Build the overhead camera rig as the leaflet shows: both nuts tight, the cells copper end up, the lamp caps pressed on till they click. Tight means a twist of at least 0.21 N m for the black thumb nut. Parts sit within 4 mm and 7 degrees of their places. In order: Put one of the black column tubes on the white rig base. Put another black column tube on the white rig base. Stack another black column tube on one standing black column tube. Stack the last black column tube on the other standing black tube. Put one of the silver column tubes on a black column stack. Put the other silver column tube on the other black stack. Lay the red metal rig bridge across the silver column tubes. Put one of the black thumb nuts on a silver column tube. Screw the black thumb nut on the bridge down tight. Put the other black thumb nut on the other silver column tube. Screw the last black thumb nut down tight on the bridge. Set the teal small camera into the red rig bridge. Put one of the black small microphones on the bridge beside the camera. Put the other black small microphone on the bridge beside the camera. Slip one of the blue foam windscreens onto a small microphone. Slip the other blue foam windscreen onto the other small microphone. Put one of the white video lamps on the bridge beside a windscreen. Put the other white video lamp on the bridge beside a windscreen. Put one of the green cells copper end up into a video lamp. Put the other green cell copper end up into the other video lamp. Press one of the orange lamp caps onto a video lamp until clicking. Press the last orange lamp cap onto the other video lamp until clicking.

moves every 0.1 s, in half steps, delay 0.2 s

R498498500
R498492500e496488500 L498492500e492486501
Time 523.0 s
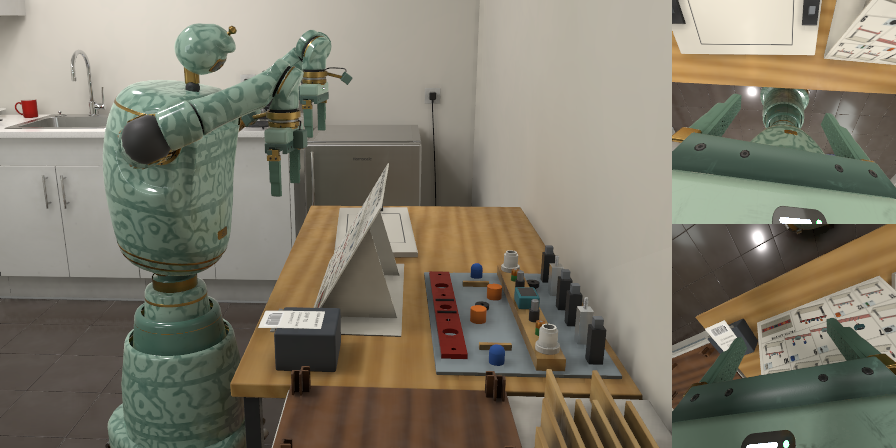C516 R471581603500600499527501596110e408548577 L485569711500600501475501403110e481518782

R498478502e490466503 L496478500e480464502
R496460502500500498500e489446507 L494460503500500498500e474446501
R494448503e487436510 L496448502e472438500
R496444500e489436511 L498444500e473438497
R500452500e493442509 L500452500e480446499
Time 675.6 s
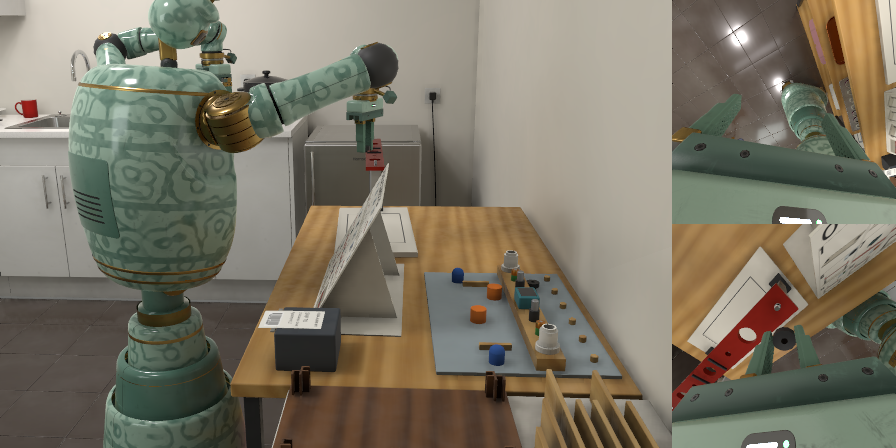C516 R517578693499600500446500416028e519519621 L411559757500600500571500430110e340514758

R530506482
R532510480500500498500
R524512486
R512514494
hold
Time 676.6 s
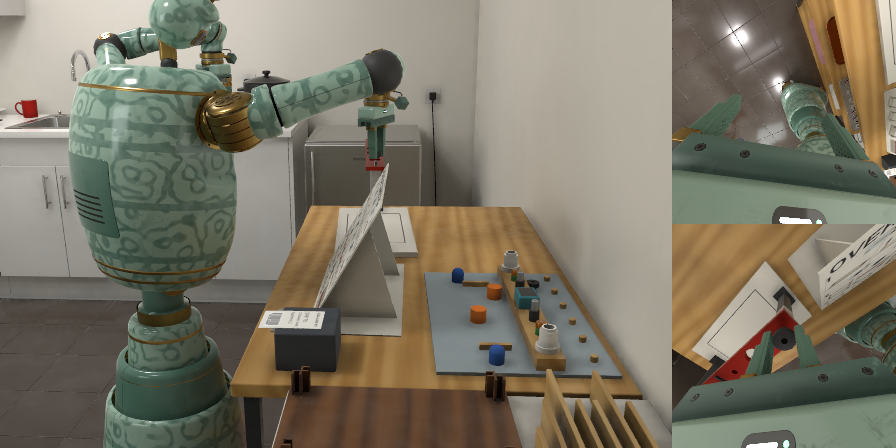C516 R525582689501600500446500416028e521522617 L411559757500600500571500430110e340514758

R498508500
R500510500502502500500
R500512500
R500510498
R500510498
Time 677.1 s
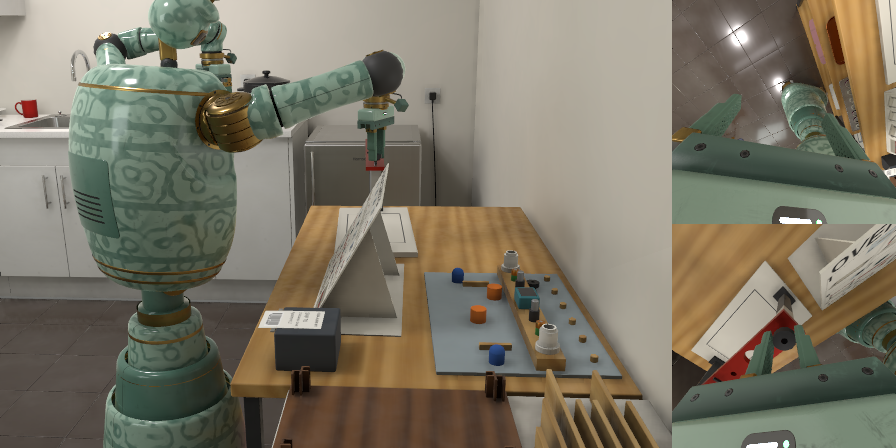C516 R525584689501600501445501416028e521523617 L411559757500600500571500430110e340514758

R498508500
hold
hold
hold
R500500500
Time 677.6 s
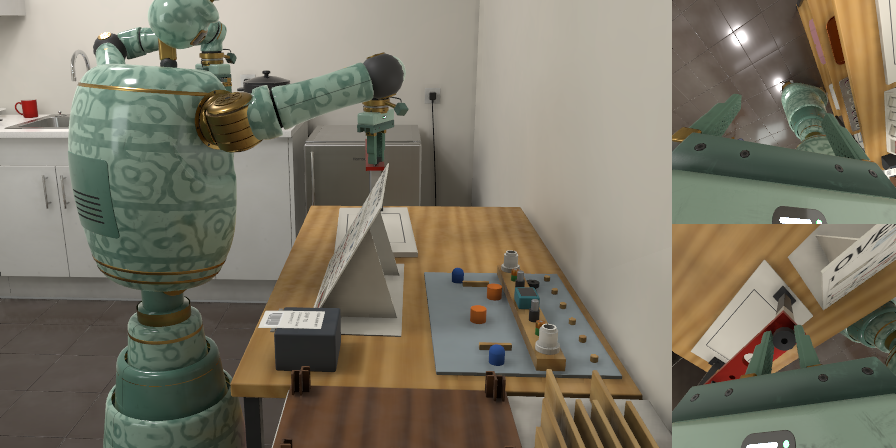C516 R524585689501600501445501416028e522524617 L411559757500600500571500430110e340514758

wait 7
R500500500500500500514
hold
hold
hold
R498498498
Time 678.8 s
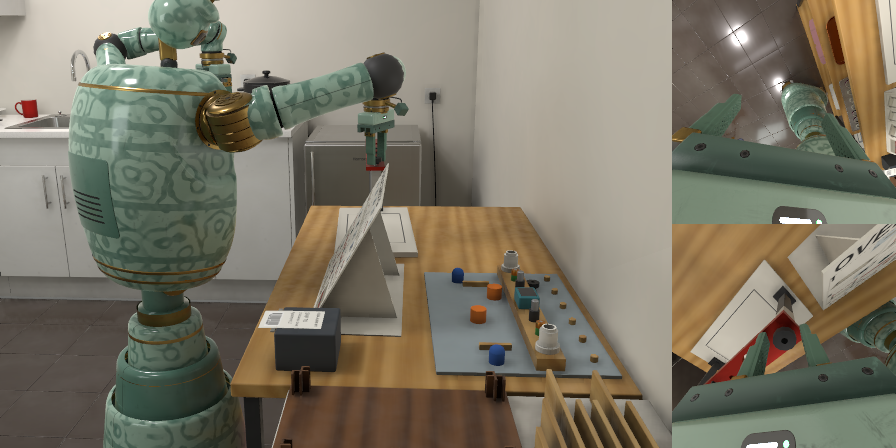C516 R524585689501600500445501416042e522524617 L411559757500600500571500430110e340514758

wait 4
R498500500498500500460
R498500500498500500460
R498500500500500500471
hold
hold
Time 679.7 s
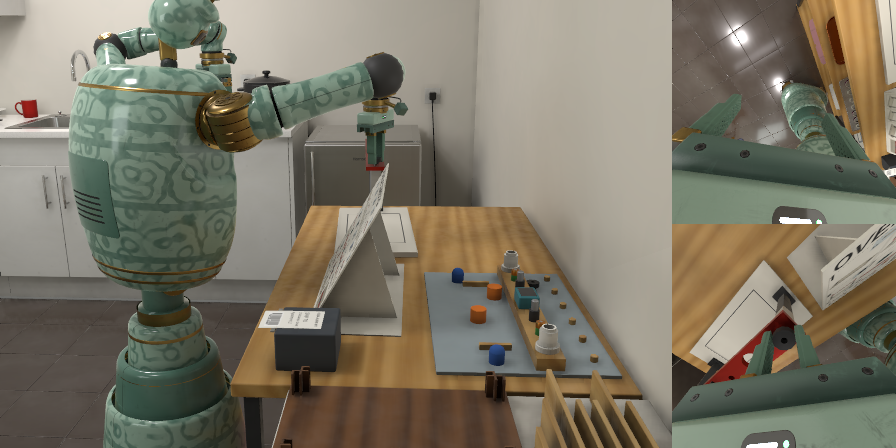C516 R524585689501600500445500416028e521524617 L411559757500600500571500430110e340514758

R500500500
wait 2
R498506500
R498510500
hold
R500510498500508502500
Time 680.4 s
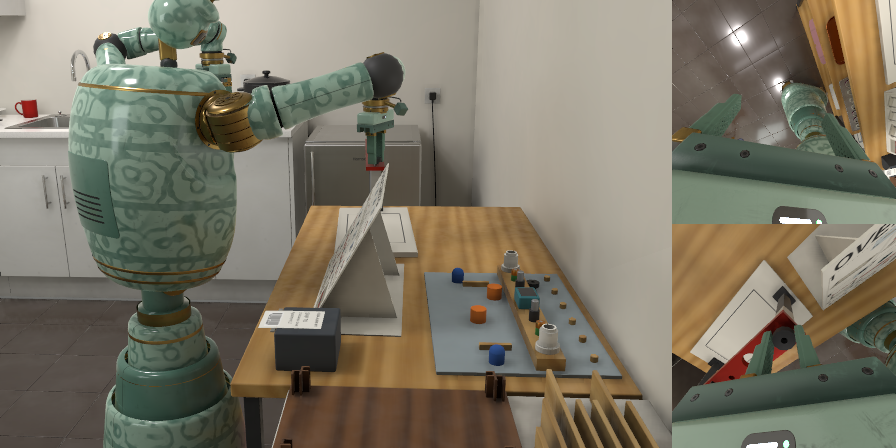C516 R524585689501600500445501416028e521524617 L411558757500600500571500430110e340514758

R500510498500544502500
R500512498500586500500
R500512500500606500500
R500512500500610500500
R502512500500610502500e488470504
